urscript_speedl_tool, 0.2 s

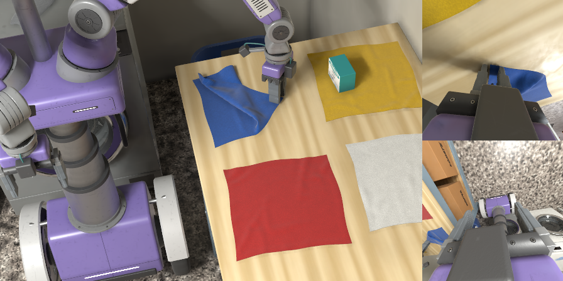R -468 1123 900, 0 100 0, -98 0 -18, 94. L 49 1338 1330, -4 100 -9, -45 -9 -89, 25. Camera 2232, -7 75 66, 100 10 0

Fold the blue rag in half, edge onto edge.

speedl(in_tool([0.000, 0.000, 0.000, 0.00, 0.00, 0.00]), a=5) # right
rq_move(0) # right
speedl(in_tool([0.000, 0.023, -0.001, 0.00, 0.00, 0.00]), a=5) # left
rq_move(187) # left
